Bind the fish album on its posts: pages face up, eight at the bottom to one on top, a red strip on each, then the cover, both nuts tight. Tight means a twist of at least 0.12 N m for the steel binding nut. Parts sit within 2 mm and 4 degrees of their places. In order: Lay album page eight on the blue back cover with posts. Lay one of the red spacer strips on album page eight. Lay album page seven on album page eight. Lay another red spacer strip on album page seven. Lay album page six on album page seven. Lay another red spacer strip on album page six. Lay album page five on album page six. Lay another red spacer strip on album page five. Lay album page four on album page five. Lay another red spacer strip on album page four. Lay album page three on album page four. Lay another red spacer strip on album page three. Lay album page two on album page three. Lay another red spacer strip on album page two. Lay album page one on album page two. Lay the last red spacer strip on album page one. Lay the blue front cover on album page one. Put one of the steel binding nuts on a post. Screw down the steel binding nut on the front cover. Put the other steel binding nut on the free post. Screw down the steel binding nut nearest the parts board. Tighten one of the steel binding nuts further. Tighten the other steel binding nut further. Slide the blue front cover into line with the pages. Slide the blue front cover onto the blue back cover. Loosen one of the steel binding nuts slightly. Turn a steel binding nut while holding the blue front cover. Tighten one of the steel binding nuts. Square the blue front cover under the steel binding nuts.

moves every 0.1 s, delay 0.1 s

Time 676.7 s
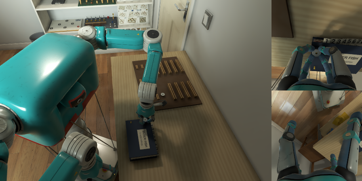C547 R464661297499600499599501517126t500428623i595500610m500572623r405500610e426616238 L512682368500600500579500439019t500515624i516500623m500483623r484500623e520614439

L499498501500555500500
L499498501500535500500
hold
hold
L499498501500500500500
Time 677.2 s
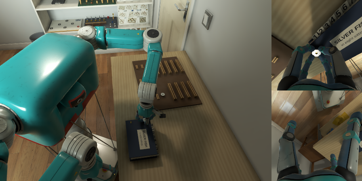C547 R464661297499600499599501517126t500428623i595500610m500572623r405500610e426616238 L512682368500600500517500401019t500515624i517500623m500483623r484500623e520613439

Lt500488494i484500492m501515492r515500492
Lt500496498i494500498m500505498r505500498
Lt500501500i501500500m500499500r499500500
Lt500502500i502500500m500498500r498500500
Lt500503500i503500500m500497500r497500500
Lt500504500i504500500m500496500r496500500
Lt500508499i507500499m500494500r493500500
Lt500506499i505500499m500496500r495500500
